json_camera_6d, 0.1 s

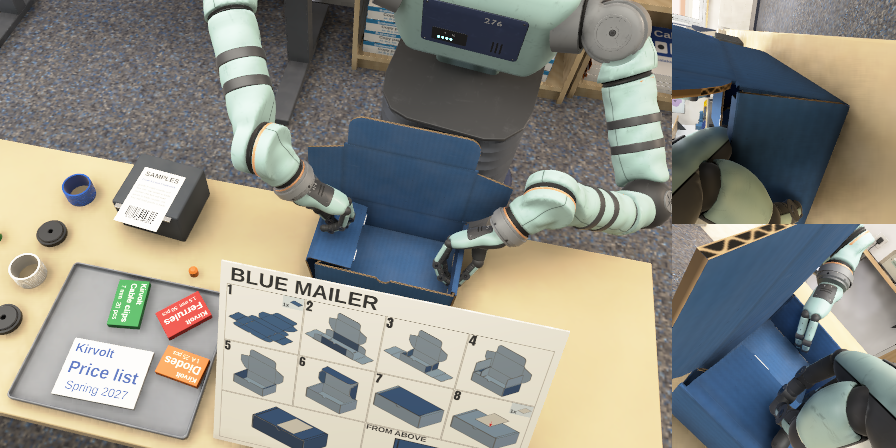R -9 3 1020, -1 55 83, 97 22 -14, 0, tips 14 50 96, 18 53 102, 4 30 98. L 198 91 1036, -17 88 44, 97 24 -10, 4, tips 9 -35 102, 17 -51 103, 4 -52 103. Base. Camera 1717, 2 -54 -84
{"right": {"position": [-0.009, 0.003, 1.020], "rotation": [0.259, -0.804, 0.535, 0.966, 0.221, -0.135], "gripper": 0.000, "thumb": [0.014, 0.050, 0.096], "index": [0.018, 0.053, 0.102], "middle": [0.004, 0.030, 0.098]}, "left": {"position": [0.198, 0.091, 1.036], "rotation": [0.194, -0.406, 0.893, 0.967, 0.235, -0.103], "gripper": 0.004, "thumb": [0.009, -0.035, 0.102], "index": [0.017, -0.051, 0.103], "middle": [0.004, -0.052, 0.103]}, "base": [0.000, 0.000, 0.000]}

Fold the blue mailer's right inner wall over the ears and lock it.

{"right": {"position": [-0.011, 0.009, 1.030], "rotation": [0.256, -0.809, 0.530, 0.967, 0.224, -0.125], "gripper": 0.000, "thumb": [0.018, 0.064, 0.086], "index": [0.017, 0.038, 0.098], "middle": [0.004, 0.029, 0.098]}, "left": {"position": [0.195, 0.104, 1.047], "rotation": [0.202, -0.403, 0.892, 0.966, 0.234, -0.113], "gripper": 0.000, "thumb": [0.015, -0.056, 0.092], "index": [0.017, -0.041, 0.099], "middle": [0.004, -0.047, 0.101]}, "base": [0.000, 0.000, 0.000]}
